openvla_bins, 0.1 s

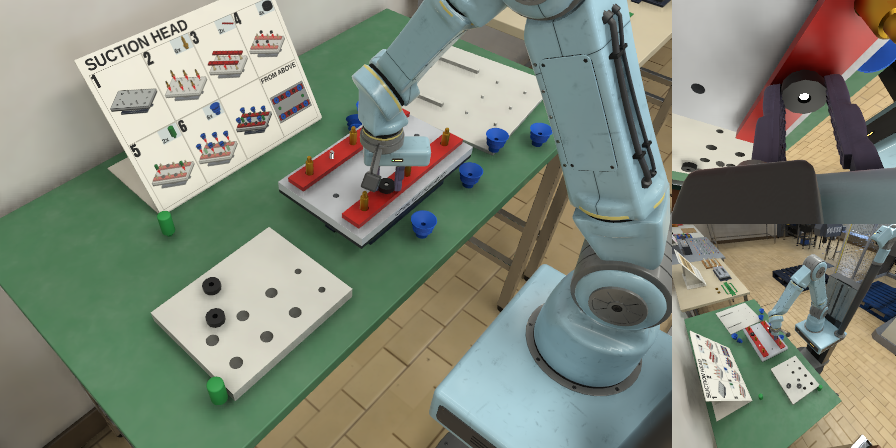R 73 -70 968, 0 68 73, 100 0 -1, 27. Base. Camera 769, 0 -68 -73

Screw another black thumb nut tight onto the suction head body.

129 127 130 128 157 159 0 128 128 128
